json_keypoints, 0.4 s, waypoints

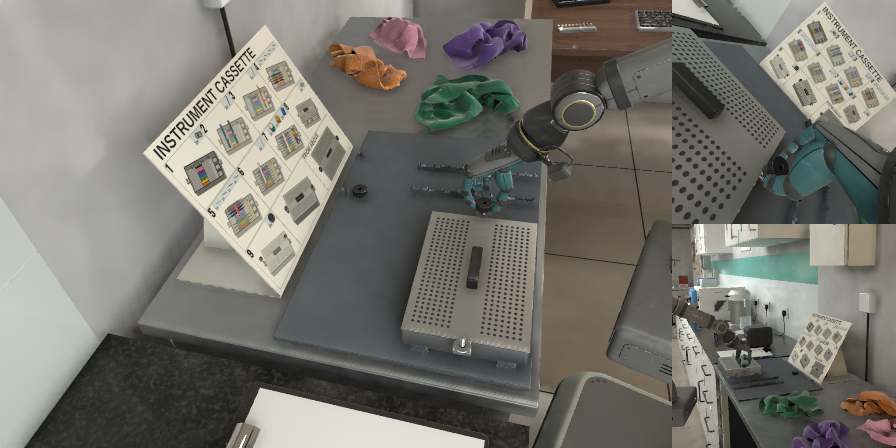R 412 135 67, 0 0 -100, 96 29 0, 13, tips 14 21 104, 13 55 105, 5 38 53. Base. Camera 189 779 642, 48 -57 -67, -82 -56 -11
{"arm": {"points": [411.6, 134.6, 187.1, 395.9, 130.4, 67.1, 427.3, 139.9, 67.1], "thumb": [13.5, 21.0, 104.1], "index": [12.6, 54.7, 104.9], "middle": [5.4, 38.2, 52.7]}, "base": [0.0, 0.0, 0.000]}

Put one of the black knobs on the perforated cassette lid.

{"arm": {"points": [412.1, 136.1, 183.8, 402.4, 132.8, 63.8, 421.5, 138.6, 63.8], "thumb": [13.2, 30.3, 101.9], "index": [13.7, 46.3, 102.9], "middle": [5.4, 38.2, 52.6]}, "base": [0.4, -0.1, 0.000]}
